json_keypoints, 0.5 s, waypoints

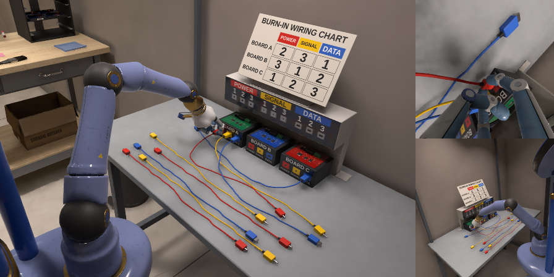R 662 180 898, 55 0 -84, 84 0 55, 23, tips 0 28 101, 14 4 144, -14 4 143. Base. Camera -133 -618 1569, 59 61 -53, 73 -68 3
{"arm": {"points": [596.0, 179.0, 998.3, 644.0, 179.6, 886.3, 679.7, 179.5, 909.7], "thumb": [0.0, 28.5, 100.7], "index": [14.2, 3.7, 143.7], "middle": [-14.2, 4.2, 143.4]}, "base": [0.0, 0.0, 0.000]}

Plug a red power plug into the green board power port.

{"arm": {"points": [619.0, 178.0, 998.3, 673.5, 178.7, 890.6, 696.6, 178.7, 905.8], "thumb": [0.0, 28.4, 101.2], "index": [-1.5, 1.9, 136.1], "middle": [2.0, 2.9, 135.8]}, "base": [0.0, 0.6, 0.000]}
